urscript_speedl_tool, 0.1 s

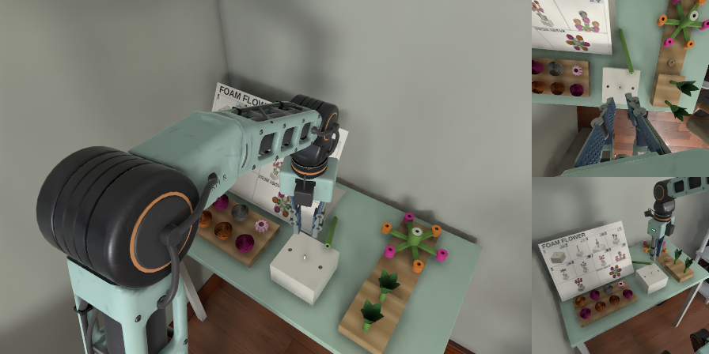R 49 634 448, 0 100 0, 96 0 -27, 26. Base. Camera 842, -4 73 68, 100 6 0

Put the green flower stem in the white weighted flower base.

speedl(in_tool([0.000, 0.000, 0.000, 0.00, 0.00, -1.29]), a=5)
rq_move(207)
set_base([0.000, 0.000, 0.00])
